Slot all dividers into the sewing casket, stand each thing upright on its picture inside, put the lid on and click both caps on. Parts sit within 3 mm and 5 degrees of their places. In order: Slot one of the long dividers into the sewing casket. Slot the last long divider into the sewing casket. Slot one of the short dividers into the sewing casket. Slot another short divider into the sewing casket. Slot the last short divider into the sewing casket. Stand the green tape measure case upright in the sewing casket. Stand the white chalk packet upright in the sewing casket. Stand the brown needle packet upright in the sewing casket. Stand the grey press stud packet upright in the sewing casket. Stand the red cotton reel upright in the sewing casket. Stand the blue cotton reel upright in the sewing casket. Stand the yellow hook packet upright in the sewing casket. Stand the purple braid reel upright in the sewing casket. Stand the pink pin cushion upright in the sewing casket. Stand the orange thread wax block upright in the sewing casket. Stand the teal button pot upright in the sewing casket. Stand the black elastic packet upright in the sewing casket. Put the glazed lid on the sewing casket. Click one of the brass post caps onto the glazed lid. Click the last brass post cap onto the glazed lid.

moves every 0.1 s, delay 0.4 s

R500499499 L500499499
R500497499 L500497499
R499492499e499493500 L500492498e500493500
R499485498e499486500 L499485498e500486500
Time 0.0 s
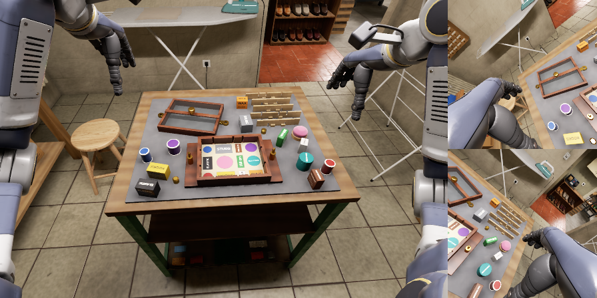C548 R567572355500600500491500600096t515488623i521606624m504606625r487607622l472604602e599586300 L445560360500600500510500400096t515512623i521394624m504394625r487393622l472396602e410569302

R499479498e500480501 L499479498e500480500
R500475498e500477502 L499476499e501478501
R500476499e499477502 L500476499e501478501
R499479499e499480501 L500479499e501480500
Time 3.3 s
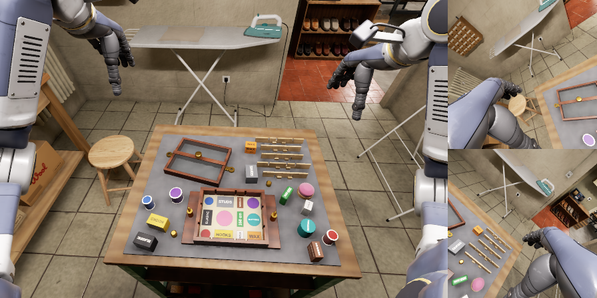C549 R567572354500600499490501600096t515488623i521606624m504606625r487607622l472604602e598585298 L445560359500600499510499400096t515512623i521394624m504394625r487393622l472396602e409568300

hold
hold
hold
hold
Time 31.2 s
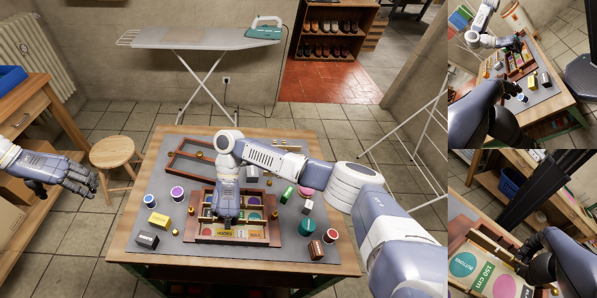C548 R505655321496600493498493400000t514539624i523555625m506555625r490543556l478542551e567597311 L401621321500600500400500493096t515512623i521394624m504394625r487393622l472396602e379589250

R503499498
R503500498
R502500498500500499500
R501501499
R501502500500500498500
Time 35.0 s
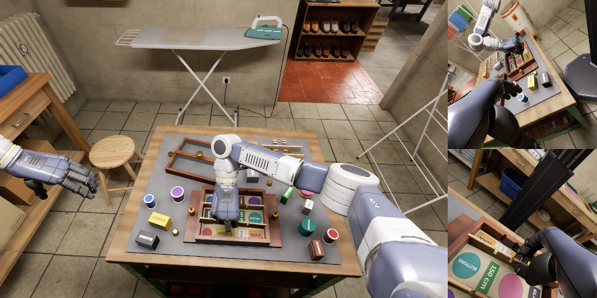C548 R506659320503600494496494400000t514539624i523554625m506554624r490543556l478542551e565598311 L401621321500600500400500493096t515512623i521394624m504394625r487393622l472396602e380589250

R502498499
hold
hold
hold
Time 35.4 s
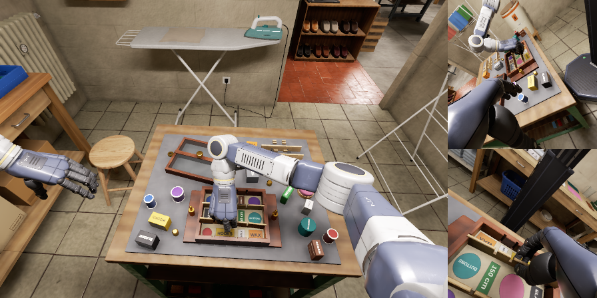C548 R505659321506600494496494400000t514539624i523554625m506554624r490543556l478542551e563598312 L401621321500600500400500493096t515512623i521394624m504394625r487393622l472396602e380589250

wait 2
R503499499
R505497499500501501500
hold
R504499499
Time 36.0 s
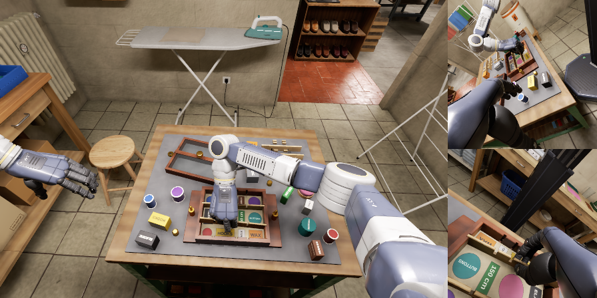C548 R505659320505600494496494400000t514539624i523554625m506554624r490543556l478542551e563598312 L401621321500600500400500493096t515512623i521394624m504394625r487393622l472396602e380589250

R503501499
R503501499500500499500
R503501500500500498500t504515495m499494498
R502502500500500498500
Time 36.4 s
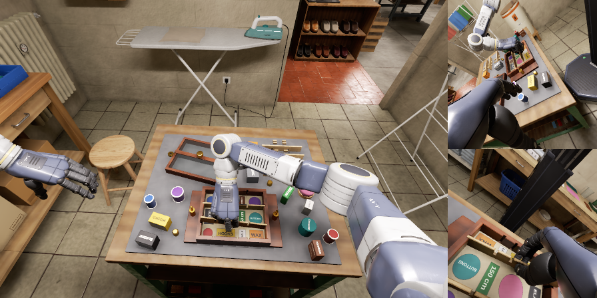C548 R506658320504600494495494400000t514539624i523554625m506554624r490543556l478542551e565598311 L401621321500600500400500493096t515512623i521394624m504394625r487393622l472396602e380589250

R502502499500500498500
R502501498500500498500
R501502498500500498500
R501503499500499497500
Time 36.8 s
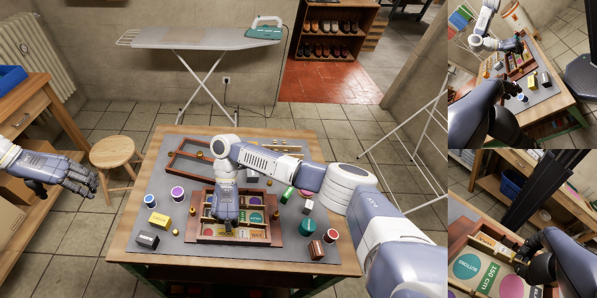C548 R506659321506600493495494400000t514539624i523554625m506554625r490543556l478542551e564598311 L401621321500600500400500493096t515512623i521394624m504394625r487393622l472396602e380589250

R501503499
R500504499500500498500
R501499499500500499500
hold
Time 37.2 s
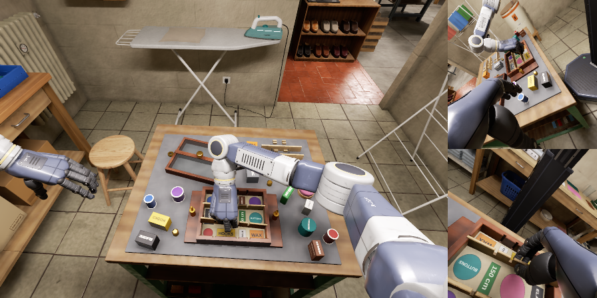C548 R506659321509599493495494400000t514539624i523554625m505554625r490543556l478542551e562598312 L401621321500600500400500493096t515512623i521394624m504394625r487393622l472396602e380589250

hold
hold
hold
hold
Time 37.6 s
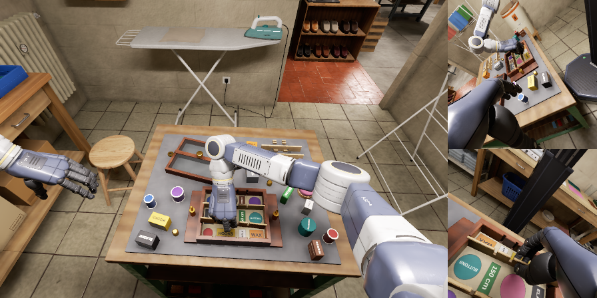C548 R506659321511599493495494400000t515539624i523554625m505555625r490543556l478542551e561597312 L401621321500600500400500493096t515512623i521394624m504394625r487393622l472396602e380589250

R503499498
R504498498501500501500
R505498498
R505499499500500501500
hold
R503500499500500499500
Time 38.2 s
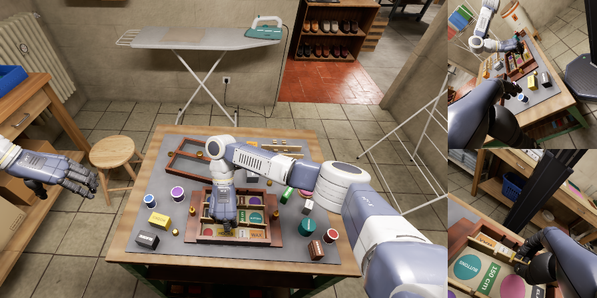C548 R506659320511599493495494400000t515539624i523554625m505555625r490543556l478542551e561597312 L401621321500600500400500493096t515512623i521394624m504394625r487393622l472396602e380589250

R503501499500500498500
R502502500500500497500
R502502500
R502501499500500498500
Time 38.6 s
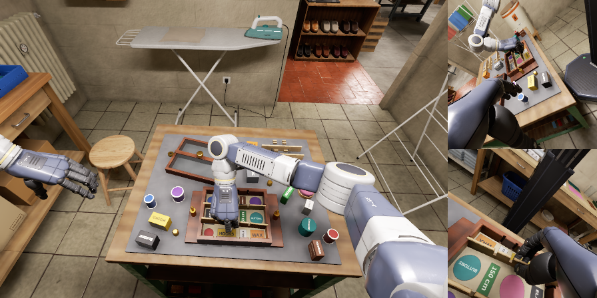C548 R507659320509599494495494400000t514539624i523554625m505555625r490543556l478542551e563598312 L401621321500600500400500493096t515512623i521394624m504394625r487393622l472396602e380589250

R502502498500500498500
R501502499500500498500
R501503499500500497500
R500504499500500497500
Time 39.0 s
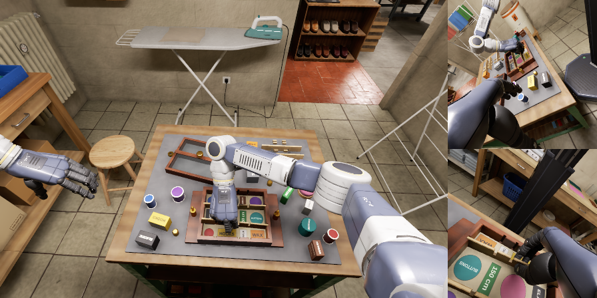C548 R507659320512599493495494400000t515539624i523554625m505555625r490543556l478542551e562598312 L401621321500600500400500493096t515512623i521394624m504394625r487393622l472396602e380589250

R501499499500500500500
R502499499500500500500
Rt501514495i499494498
hold
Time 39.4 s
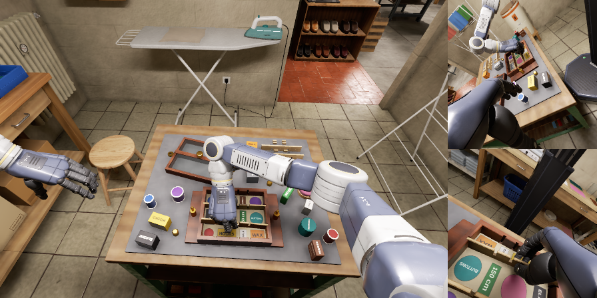C548 R507660320515599493495494400000t515539624i523554625m505554625r490543556l478542551e560597313 L401621321500600500400500493096t515512623i521394624m504394625r487393622l472396602e380589250

hold
hold
hold
R503499499
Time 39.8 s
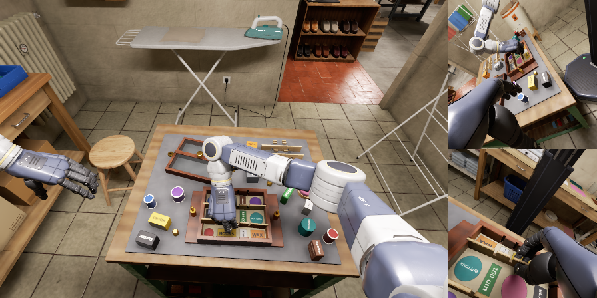C548 R507659320517598493495494400000t515539624i524554625m505555625r490543556l478542551e559597313 L401621321500600500400500493096t515512623i521394624m504394625r487393622l472396602e380589250

R504497499501501502500
R505497499
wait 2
R502501499
R502502500499500498500
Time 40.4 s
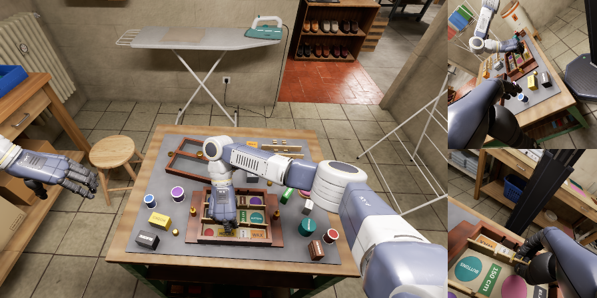C548 R507659320515599494495494400000t514539624i524554625m505555625r490543556l478542551e561597312 L401621321500600500400500493096t515512623i521394624m504394625r487393622l472396602e380589250

R502502500
R502501499500500498500
R502501498501500498500
R502502498500500498500
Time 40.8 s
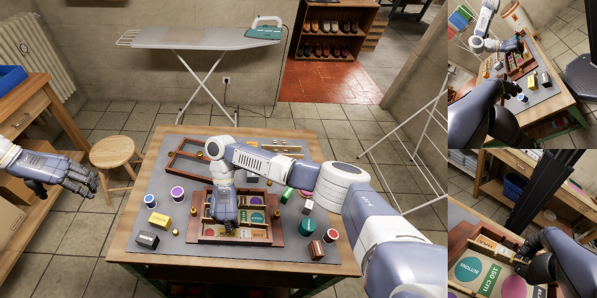C548 R507659320515599494494495400000t514539624i524554625m505555625r490543556l478542551e561597312 L401621321500600500400500493096t515512623i521394624m504394625r487393622l472396602e380589250

R501503499500500498500
R500503499500500497500t504514495
R502499499500500500500
hold
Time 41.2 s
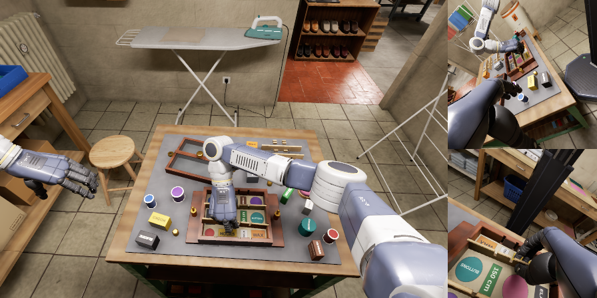C548 R507660320518598493494494400000t514539624i524554625m505555625r490543556l478542551e560597312 L401621321500600500400500493096t515512623i521394624m504394625r487393622l472396602e380589250

Rt503514495m500493496
hold
hold
hold
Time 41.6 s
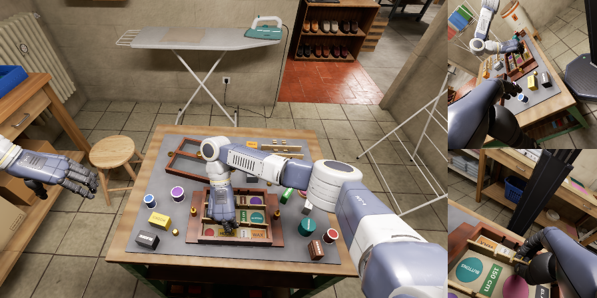C548 R507659321520598493494494400000t514539624i524554625m505555625r490543556l478542551e558597313 L401621321500600500400500493096t515512623i521394624m504394625r487393622l472396602e380589250

R503500499
R505498499500500501500
R506497499500500502500
hold
R503500499
